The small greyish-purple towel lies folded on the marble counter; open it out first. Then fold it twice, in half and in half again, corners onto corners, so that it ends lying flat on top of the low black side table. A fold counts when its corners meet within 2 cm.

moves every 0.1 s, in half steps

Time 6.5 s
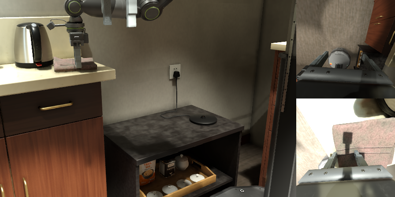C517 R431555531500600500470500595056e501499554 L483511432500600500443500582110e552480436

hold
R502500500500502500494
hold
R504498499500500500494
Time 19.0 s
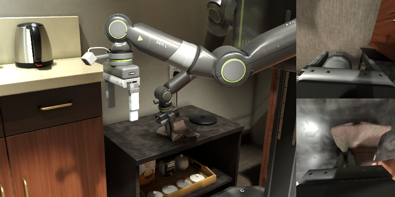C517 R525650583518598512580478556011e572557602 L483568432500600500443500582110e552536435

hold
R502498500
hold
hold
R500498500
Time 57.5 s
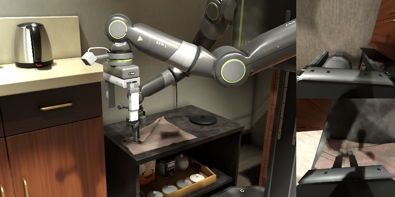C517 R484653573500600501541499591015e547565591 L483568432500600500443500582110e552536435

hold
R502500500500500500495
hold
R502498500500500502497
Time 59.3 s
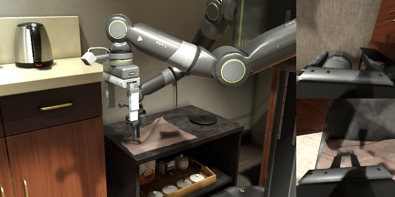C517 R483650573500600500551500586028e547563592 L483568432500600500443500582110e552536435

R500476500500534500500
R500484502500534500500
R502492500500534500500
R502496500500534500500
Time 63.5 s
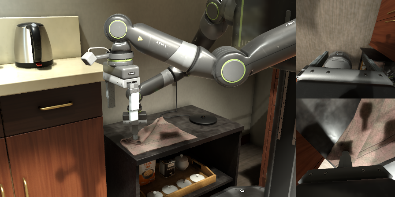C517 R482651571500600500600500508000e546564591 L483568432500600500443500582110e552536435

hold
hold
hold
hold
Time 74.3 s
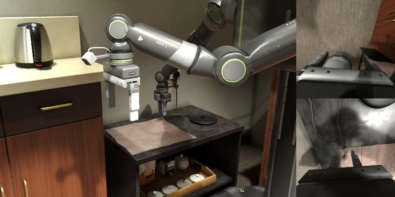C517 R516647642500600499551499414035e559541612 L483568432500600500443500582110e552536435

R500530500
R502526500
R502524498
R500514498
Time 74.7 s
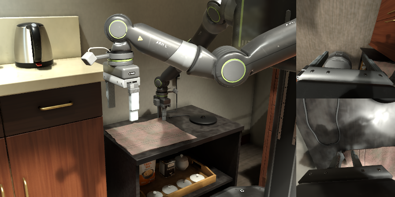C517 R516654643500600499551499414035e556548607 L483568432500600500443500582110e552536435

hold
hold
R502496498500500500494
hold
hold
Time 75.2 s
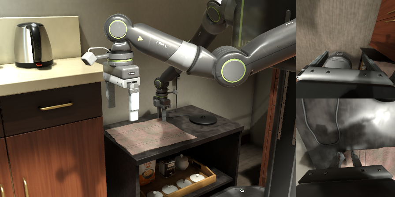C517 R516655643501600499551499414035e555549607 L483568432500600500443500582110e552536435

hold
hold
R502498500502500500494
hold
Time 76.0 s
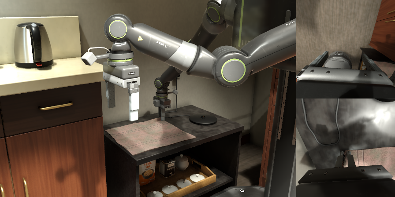C517 R516655643500600500551500414011e556549607 L483568432500600500443500582110e552536435

R502498500500500500497
hold
R502498498500500500497
hold
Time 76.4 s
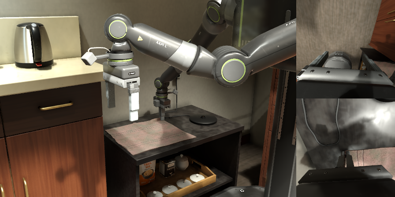C517 R516655643500600500551500414005e555549607 L483568432500600500443500582110e552536435

hold
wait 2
R507466495502496502504
R514434486503490504500
R519428476505486507500
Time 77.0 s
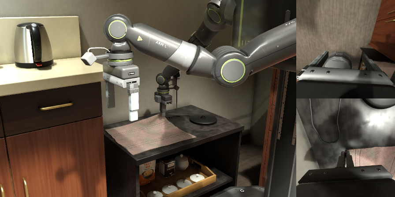C517 R518646641498600502556503417005e562540613 L483567432500600500443500582110e552536435

R520438468507482509500
R519446462509476507500
R520452458514472504500
R520460458516472500500
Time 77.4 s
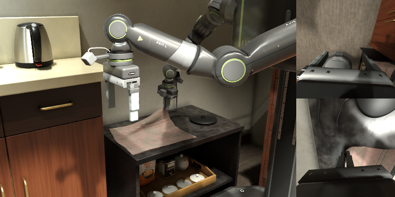C517 R521636634493599509568511427005e568522621 L483568432500600500443500582110e552536435

R520468458516472498500
R517476460519472494500
R517482462521472491500
R519486464521472491500
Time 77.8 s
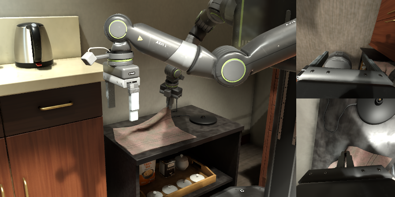C517 R526630624494597524584518448005e570517622 L483568432500600500443500582110e552536435

R519488464519472490500
R519490464517470492500
R519492464517470494500
R519496464517470496500
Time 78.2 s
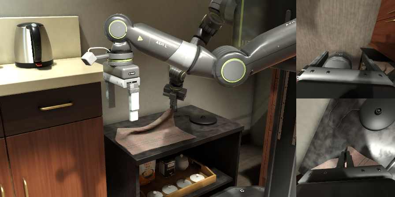C517 R530628616492593536594519471005e575521621 L483568432500600500443500582110e552536435

R519500464514470498500
R521504466512470500500
R520508468512470502500
R518510468511470506500
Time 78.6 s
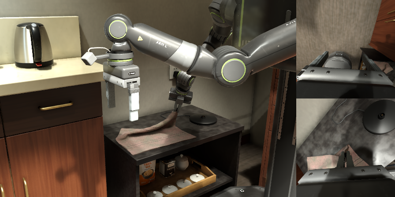C517 R534630609483589542598521495005e587530616 L483568432500600500443500582110e552536435

R518510468509470507500
R520512468509470509500
R520516470509472511500
R520522472510472513500
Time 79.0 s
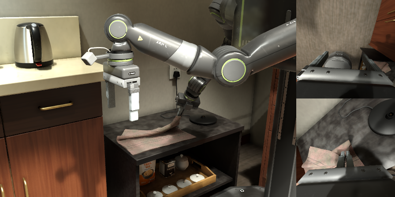C517 R538633602467584542594528518005e603539608 L483568432500600500443500582110e552536435

R520524472512472514500
R520526472512474516500
R519528476510476515500
R519530478510478515500
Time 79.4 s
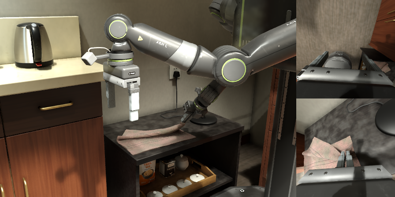C517 R542640596450576541585535538005e617546594 L483568432500600500443500582110e552536435

R517532478512480516500
R517534480515482512500
R516532484513484510500
R510520489507490505500
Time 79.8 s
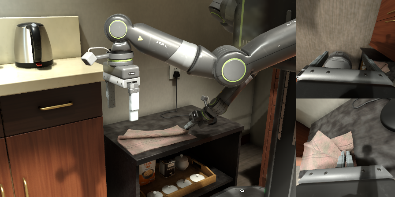C517 R546647593439567541577538552005e623553583 L483568432500600500443500582110e552536435

hold
hold
hold
R505498495
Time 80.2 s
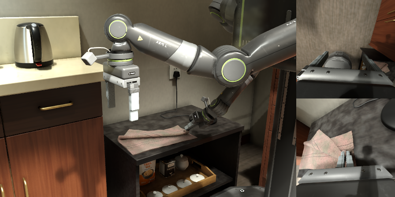C517 R545647592439567541576538552005e623553582 L483568432500600500443500582110e552536435

R508500487
R510500485
R508500487
R505500493
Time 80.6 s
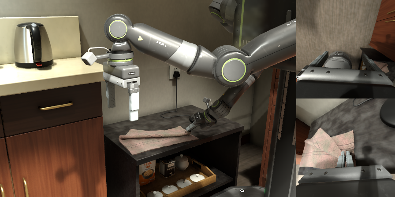C517 R547648589439567541576538552005e625554579 L483568432500600500443500582110e552536435

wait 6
R502500500
hold
hold
hold
R493470505505498505500
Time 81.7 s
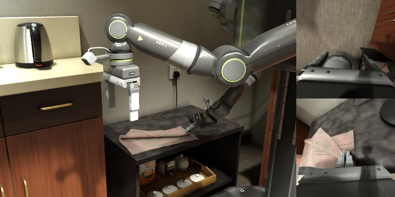C517 R547648589439567541576538552005e625554579 L483568432500600500443500582110e552536435

R484442512511498510500
R484438512511500508500
R487452506507500505500
R497484492
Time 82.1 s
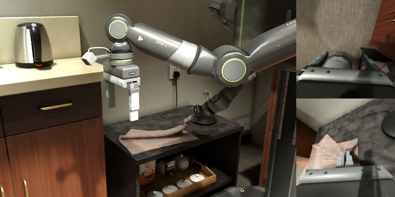C517 R544636591435562545574538555005e627549582 L483568432500600500443500582110e552536435

R507516479498500500500
R513534476494500497500
R515540480493500495500
R510542487493498495500
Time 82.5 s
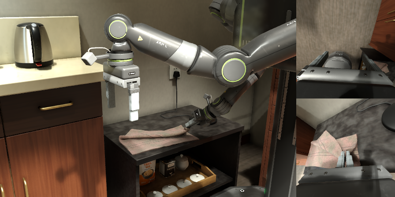C517 R546643587437564543575538554005e628553577 L483568432500600500443500582110e552536435

R507538491493498495500
R504522497
R502506498
hold
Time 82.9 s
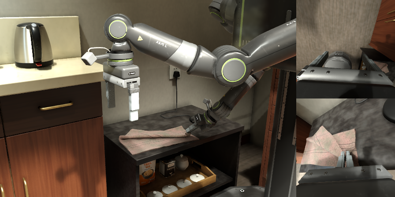C517 R546648586438567541576538553005e626555576 L483568432500600500443500582110e552536435

hold
R502498500505502491519
R504498499513502482500
R517494492515500480500
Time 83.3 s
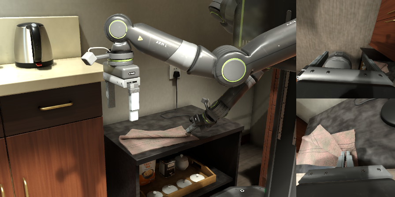C517 R547648586444570545579528555005e625556576 L483568432500600500443500582110e552536435

R532488488513498480500
R530472490511492477500
R517460492509484475500
R504456497506480473500
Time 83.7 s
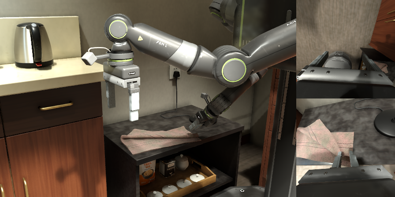C517 R552641584454575547578509563024e630553574 L483568432500600500443500582110e552536435

R494456501504478472500
R481464506501476476500
R471474508497474479500
R460482511494474481500
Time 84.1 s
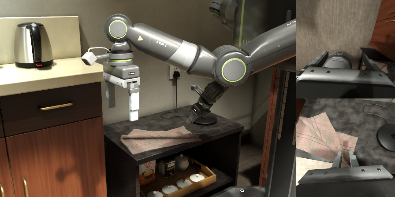C517 R547634585460583538565496576024e625547586 L483568432500600500443500582110e552536435

R452486514494474485500
R448490515493474489500
R448490515491474491500
R450492515491474491500
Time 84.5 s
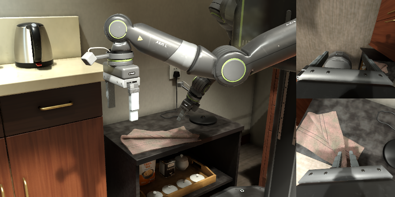C517 R535632588461589525547495588024e609541603 L483568432500600500443500582110e552536435

R450492515491474493500
R448494515491474495500
R448496515493472495508
R449498517493472495500
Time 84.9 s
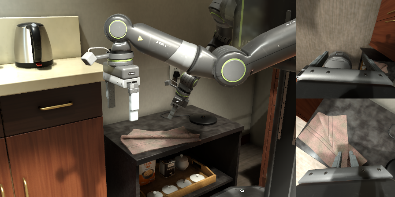C517 R523632591462592512528499596024e592533614 L483568432500600500443500582110e552536435

R449500517495472493500
R447504517497472492500
R445506517500472488500
R443508519502472486500
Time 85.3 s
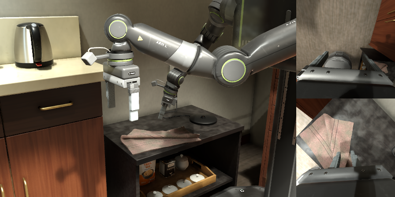C517 R511633595468595503506499600032e576529618 L483568432500600500443500582110e552536435

R443510519502472484500
R445514519502470484500
R445516517504470484500
R445516517504472482500
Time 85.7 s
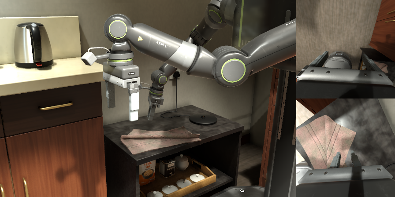C517 R498637599480598499484498599032e563533616 L483568432500600500443500582110e552536435

R445516519504472482500
R445516519504470482500
R445516519504470482500
R445516519504472482500
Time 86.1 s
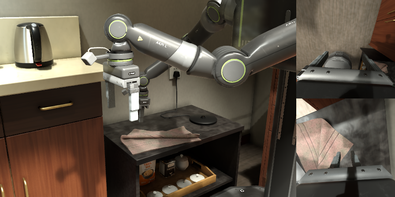C517 R485641604494600499463499593032e550543610 L483568432500600500443500582110e552536435

R451516516504474484500
R471508508501482490500
hold
hold
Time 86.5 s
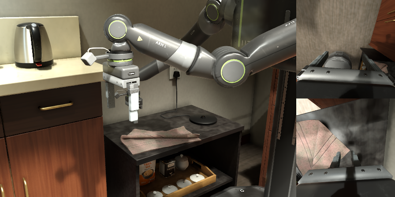C517 R479643605501600500453501588032e541549603 L483568432500600500443500582110e552536435

hold
hold
hold
R510522497502504502500
R521544495502508502500
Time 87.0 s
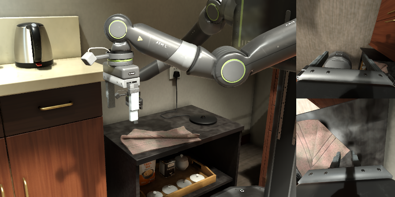C517 R480645605500600500454500589032e542550602 L483568432500600500443500582110e552536435

R519544496500506500500
R508532497500504500500
R504526499
R502522500
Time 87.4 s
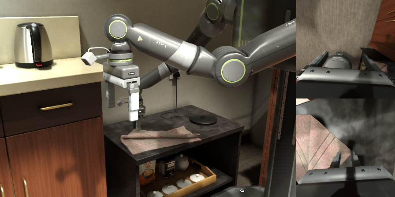C517 R482653605500600500457500590032e542556597 L483568432500600500443500582110e552536435

R502512500
hold
R502502500500500500494
hold
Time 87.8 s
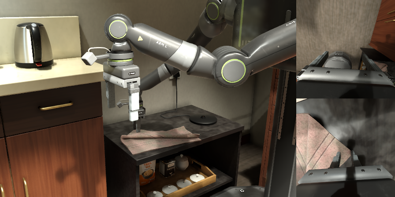C517 R482655605500600500457500590032e541557596 L483568432500600500443500582110e552536435

hold
hold
hold
R502500498500500500494
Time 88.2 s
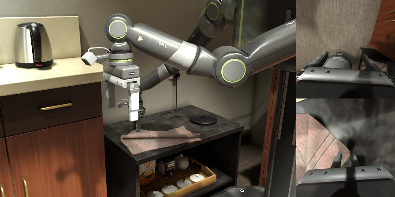C517 R482655605500600500457500590026e541557596 L483568432500600500443500582110e552536435

hold
R502500500500500500494
hold
R502500500502500502495
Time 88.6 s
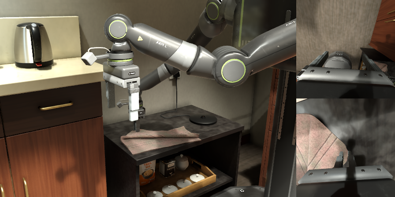C517 R482655605501600500457500590014e541557596 L483568432500600500443500582110e552536435

hold
R504500501500500500497
hold
R502502500500500500497
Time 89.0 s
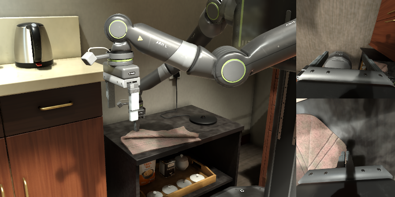C517 R482655605500600500457500590004e541557596 L483568432500600500443500582110e552536435

hold
hold
hold
hold
R505478491502502500504
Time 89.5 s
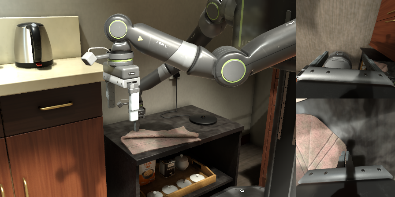C517 R482655604500600500457500590003e541557596 L483568432500600500443500582110e552536435

R504456482504504499500
R505444480504504499500
R505448480502504498500
R504468486
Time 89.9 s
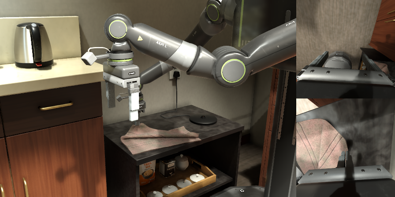C517 R483644600501600503460497591003e545551603 L483567432500600500443500582110e552536435

R503488494
R504498501500500500500
R502498500
hold
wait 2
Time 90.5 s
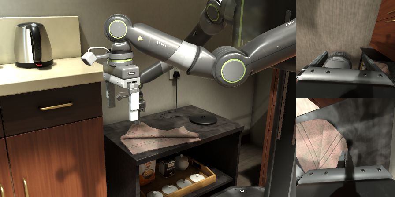C517 R483644600501600503460498592003e545550604 L483568432500600500443500582110e552536435

R499472478508508499500
R498448455519516496500
R499446447523518497500
R499456445521520497500
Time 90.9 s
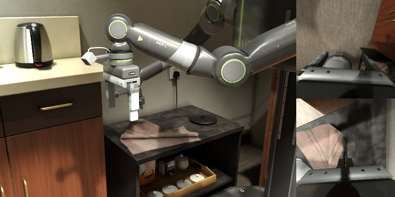C517 R483634591504599516470486594003e544549604 L483568432500600500443500582110e552536435

R497468445520520499500
R497476445522520501500
R501486446524522505500
R503494448523522507500
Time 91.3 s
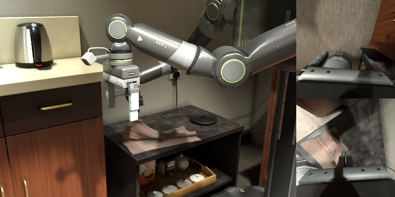C517 R482630579505595531486469594003e542557596 L483568432500600500443500582110e552536435

R504500452525520509500
R504504456527520510500
R506512458525520509500
R507516461525520509500
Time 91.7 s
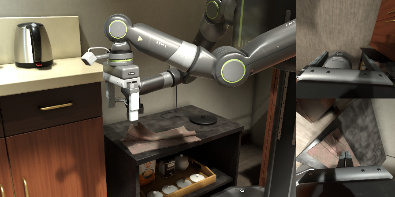C517 R483632569505588548504452587002e543571581 L483568432500600500443500582110e552536435

R507522461526520505500
R507528461526520501500
R505532460525518497490
R505534464521516495500
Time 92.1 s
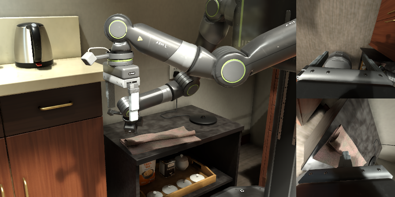C517 R484639561513577563516436575000e541580562 L483568432500600500443500582110e552536435

R503520480
R503504494504502501500
hold
hold
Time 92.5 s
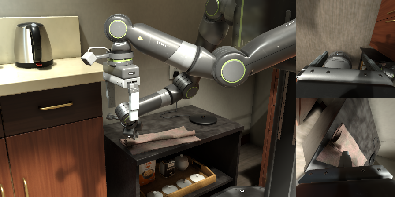C517 R485641559515574565517433572000e539581556 L483567432500600500443500582110e552536436

hold
R505494505490508511540
R511492512481516520540
R512490518479518523540
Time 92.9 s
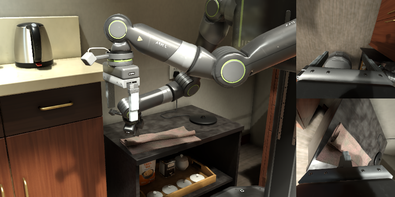C517 R486640561512581557529442576000e542580561 L483568432500600500443500582110e552536435

R510490517479518523540
R510492517479520521540
R512492518480522517540
R513490520480524513540
